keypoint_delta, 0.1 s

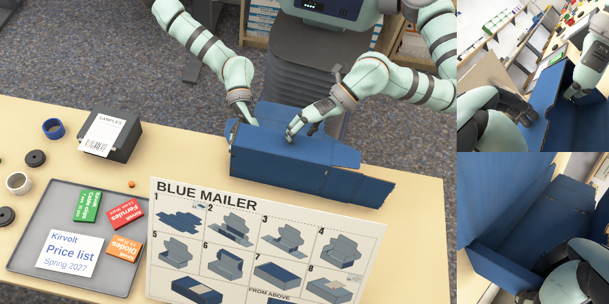R 32 866 563, -48 40 -78, 85 -1 -52, 5, tips 13 29 103, 17 46 103, 5 48 101. L 177 799 564, -24 96 -15, 84 28 47, 49, tips 12 -8 104, 18 -70 105, 3 -70 105. Base. Camera 1717, 1 84 54, 100 -2 0

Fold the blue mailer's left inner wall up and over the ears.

R499500499504500497495500502t502516493i499489495m499491495 L499498498500498501512505507t501499500i500499500m500515498 B500500500
